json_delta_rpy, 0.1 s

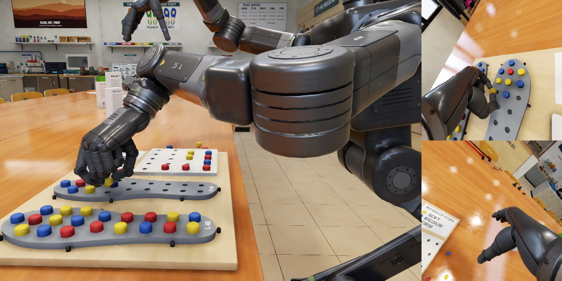R 582 -118 323, 0 0 -100, 100 0 0, 96, tips 15 -12 123, 21 106 124, 4 106 125, -13 107 122, -28 104 102. L 552 285 35, 0 1 -100, -74 -67 0, 4, tips 18 -33 106, 18 -60 108, 7 -45 63, -10 -43 56, -22 -42 51. Camera 346 770 230, 6 -97 -22, -100 -6 1

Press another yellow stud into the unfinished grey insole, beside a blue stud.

{"left": {"position": {"x": 0.8, "y": 0.0, "z": -1.7}, "grip": 0.00}}
